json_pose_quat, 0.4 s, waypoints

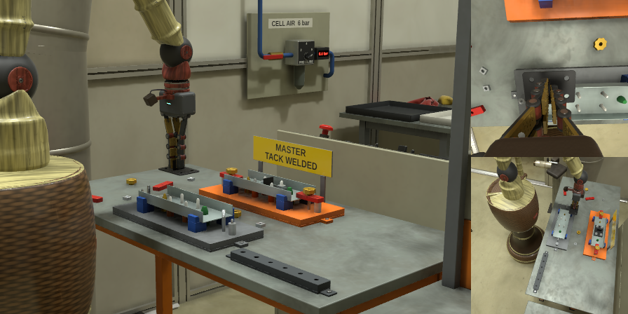R 474 135 131, 1 1 -100, 24 -97 -1, 2. Base. Camera -264 -1592 530, 45 87 -20, 89 -46 0
{"arm": {"position": [0.474, 0.135, 0.131], "rotation": [0.006, -0.993, -0.119, -0.006], "gripper": 0.002}, "base": [0.000, 0.000, 0.000]}

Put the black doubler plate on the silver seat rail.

{"arm": {"position": [0.443, 0.036, 0.122], "rotation": [-0.001, -0.993, -0.116, -0.002], "gripper": 0.000}}
